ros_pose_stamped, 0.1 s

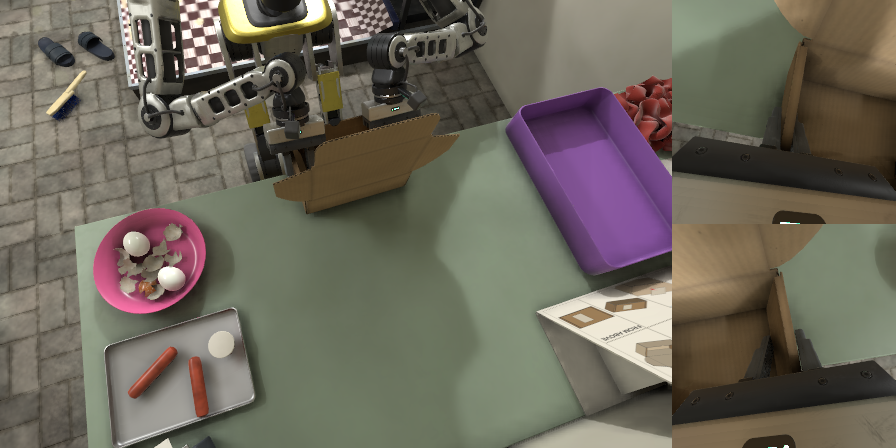R 446 -66 837, 59 -5 -81, 4 -100 9, 32. L 436 146 829, 58 2 -81, 2 -100 -1, 9. Base. Camera 793 -127 1498, -32 14 -94, 29 96 4
right_pose: {position: {x: 0.4461, y: -0.0662, z: 0.8368}, orientation: {x: 0.950, y: 0.031, z: 0.310, w: 0.036}}
right_gripper: {position: 0.0322}
left_pose: {position: {x: 0.4364, y: 0.1458, z: 0.8292}, orientation: {x: -0.952, y: -0.010, z: -0.307, w: 0.007}}
left_gripper: {position: 0.0090}
base: {forward: 0.0000, left: 0.0000, turn_left: 0.000}

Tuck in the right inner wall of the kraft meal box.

right_pose: {position: {x: 0.4468, y: -0.0695, z: 0.8356}, orientation: {x: 0.949, y: 0.035, z: 0.310, w: 0.052}}
right_gripper: {position: 0.0320}
left_pose: {position: {x: 0.4361, y: 0.1441, z: 0.8270}, orientation: {x: -0.951, y: -0.007, z: -0.308, w: 0.003}}
left_gripper: {position: 0.0000}
base: {forward: -0.0001, left: 0.0000, turn_left: 0.000}
